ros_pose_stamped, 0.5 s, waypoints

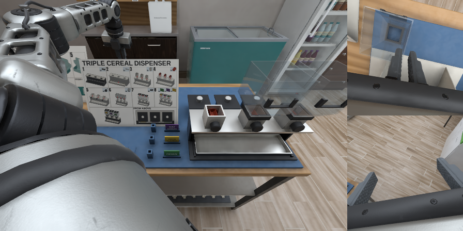R 413 -356 462, 77 -36 -53, -18 -92 36, 110. L 384 705 232, 7 20 -98, 70 -70 -9, 13. Base. Head 45 46. Camera 97 57 511, 49 49 -72, 71 -71 0
right_pose: {position: {x: 0.4134, y: -0.3556, z: 0.4622}, orientation: {x: 0.875, y: 0.000, z: 0.439, w: 0.205}}
right_gripper: {position: 0.1100}
left_pose: {position: {x: 0.3842, y: 0.7051, z: 0.2320}, orientation: {x: -0.920, y: -0.376, z: -0.074, w: 0.081}}
left_gripper: {position: 0.0125}
base: {forward: 0.0000, left: 0.0000, turn_left: 0.000}
head: {pan: 0.785, tilt: 0.802}

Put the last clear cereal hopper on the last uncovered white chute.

right_pose: {position: {x: 0.4135, y: -0.3557, z: 0.4621}, orientation: {x: 0.875, y: 0.000, z: 0.438, w: 0.205}}
left_pose: {position: {x: 0.3906, y: 0.7144, z: 0.1554}, orientation: {x: -0.928, y: -0.358, z: -0.100, w: 0.040}}
